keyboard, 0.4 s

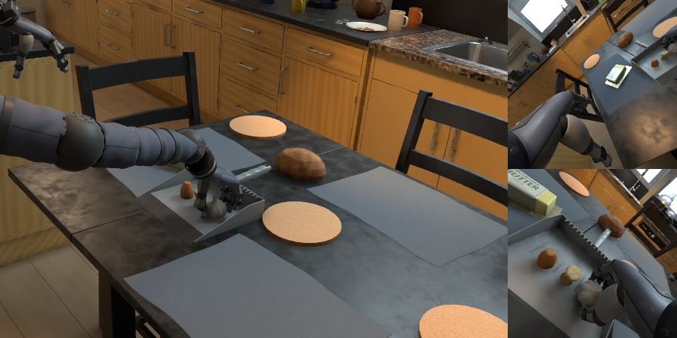R -44 685 1186, 0 100 0, 66 0 75, 48, tips 15 13 124, 21 76 126, 4 76 125, -12 69 122, -28 71 109. L -491 433 1365, 0 100 0, -76 0 -65, 96, tips 15 12 123, 21 -106 124, 4 -106 125, -13 -107 122, -28 -104 102. Camera 711, 3 44 90, 100 -7 0

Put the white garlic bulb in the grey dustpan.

R> z9 thumb 0 -10 0 index 0 7 0 middle 0 8 0 ring 0 6 0 little 0 6 0
